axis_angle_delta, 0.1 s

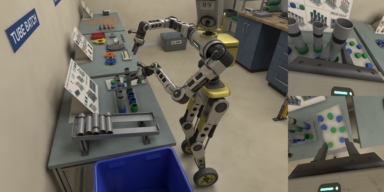R 473 -362 1067, 42 3 -91, 7 -100 0, 56. L 536 -106 977, 84 -32 -43, -30 -95 11, 35. Base. Camera 576 1165 1665, -9 -83 -55, -99 13 -4

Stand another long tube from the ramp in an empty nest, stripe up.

right position: 0.0 0.0 0.0; rotation: 0.69 -0.45 0.56 0.1
left position: -0.3 -2.4 -0.9; rotation: 0.75 -0.40 -0.53 6.6; gripper: 2.4
base: 0.0 0.0 0.0
